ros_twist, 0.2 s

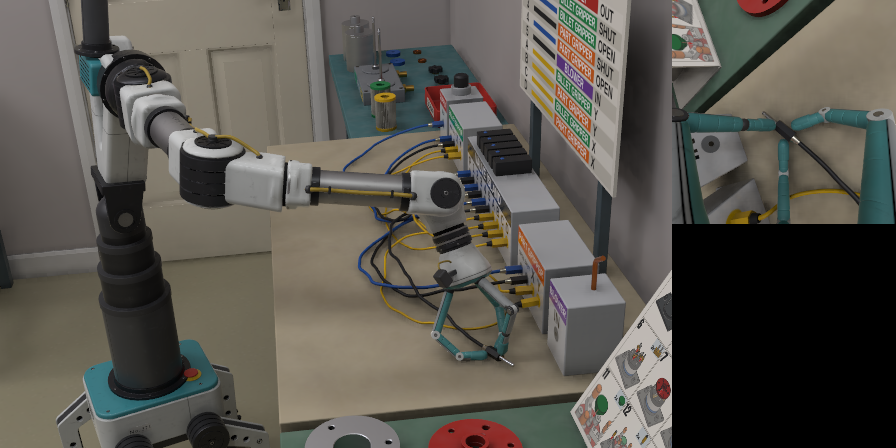R 431 -858 -11, 10 -51 -85, -15 84 -52, 24, tips 0 -19 168, 16 8 167, -16 9 167. Base. Camera -253 -1905 877, 33 83 -45, 91 -40 -6

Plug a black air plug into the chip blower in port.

twist: {linear: {x: 0.002, y: -0.002, z: -0.004}, angular: {x: 0.00, y: 0.00, z: 0.00}}
gripper: {position: 0.025}
thumb: {thumb_x: 0.000, thumb_y: 0.000, thumb_z: 0.000}
index: {index_x: 0.000, index_y: 0.000, index_z: 0.000}
middle: {middle_x: 0.000, middle_y: 0.000, middle_z: 0.000}
cmd_vel: {linear: {x: 0.000, y: 0.000}, angular: {z: 0.00}}
